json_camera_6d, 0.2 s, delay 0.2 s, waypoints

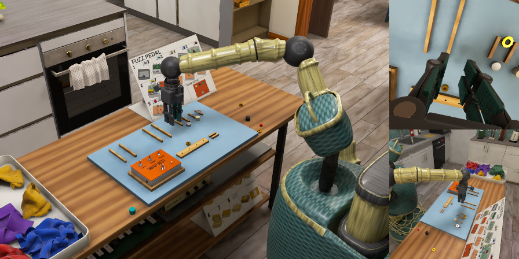R -90 -48 1790, -1 83 56, 70 -40 59, 28. Base. Camera 1080, 0 -83 -57
{"arm": {"position": [-0.090, -0.048, 1.790], "rotation": [-0.710, -0.399, 0.581, 0.705, -0.396, 0.589], "gripper": 0.028}, "base": [0.000, 0.000, 0.000]}

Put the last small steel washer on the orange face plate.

{"arm": {"position": [-0.044, -0.093, 1.890], "rotation": [-0.706, -0.397, 0.587, 0.708, -0.400, 0.582], "gripper": 0.028}, "base": [0.000, 0.000, -0.001]}
